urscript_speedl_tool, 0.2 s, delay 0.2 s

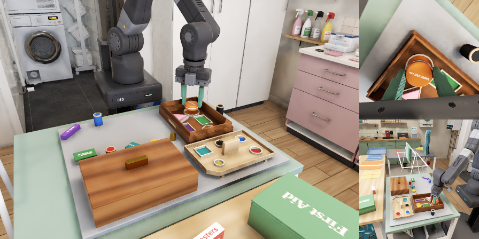R 51 375 817, 0 100 0, 95 0 -33, 46. Base. Camera 435, 1 48 88, 100 -2 0

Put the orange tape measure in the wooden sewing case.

speedl(in_tool([-0.001, 0.000, 0.024, 0.00, 0.00, 0.00]), a=5)
rq_move(162)
set_base([0.000, 0.000, 0.00])
